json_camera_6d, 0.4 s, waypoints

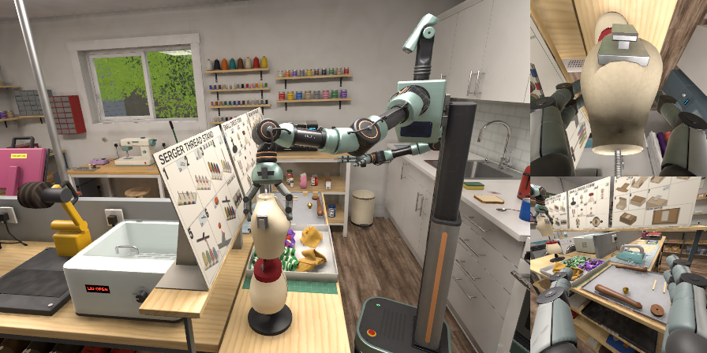R 484 -85 1678, -93 14 -34, -36 -26 89, 126, tips 0 -75 146, 12 74 147, -12 74 147. L 10 109 803, 4 100 -5, 98 -5 -20, 93, tips 0 58 146, 12 -53 147, -12 -52 147. Base. Camera 692, -4 -96 -29
{"right": {"position": [0.484, -0.085, 1.678], "rotation": [-0.038, -0.955, -0.295, -0.364, -0.261, 0.894], "gripper": 0.126, "thumb": [0.000, -0.075, 0.146], "index": [0.012, 0.074, 0.147], "middle": [-0.012, 0.074, 0.147]}, "left": {"position": [0.010, 0.109, 0.803], "rotation": [0.204, 0.044, 0.978, 0.978, -0.046, -0.202], "gripper": 0.093, "thumb": [0.000, 0.058, 0.146], "index": [0.012, -0.053, 0.147], "middle": [-0.012, -0.052, 0.147]}, "base": [0.000, 0.000, 0.000]}

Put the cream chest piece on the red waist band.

{"right": {"position": [0.484, -0.085, 1.678], "rotation": [-0.037, -0.955, -0.294, -0.364, -0.261, 0.894], "gripper": 0.126, "thumb": [0.000, -0.075, 0.146], "index": [0.012, 0.074, 0.147], "middle": [-0.012, 0.074, 0.147]}, "left": {"position": [0.004, 0.134, 0.803], "rotation": [0.139, 0.063, 0.988, 0.990, -0.023, -0.138], "gripper": 0.078, "thumb": [0.000, 0.019, 0.142], "index": [0.012, -0.021, 0.144], "middle": [-0.012, -0.022, 0.144]}, "base": [0.000, 0.000, 0.000]}
